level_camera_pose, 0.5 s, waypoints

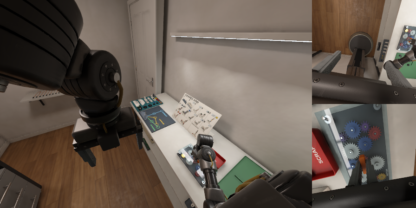R 287 732 383, 0 100 0, -87 0 -49, 11. L -102 262 157, 0 100 0, 92 0 39, 110. Base. Head -23 34. Camera 799, 0 57 82, 100 0 0
R572683346500600500413500451011 L474566289500600500592500539110 B500500500 E500500

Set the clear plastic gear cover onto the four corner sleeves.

R572687346500600500413500451000
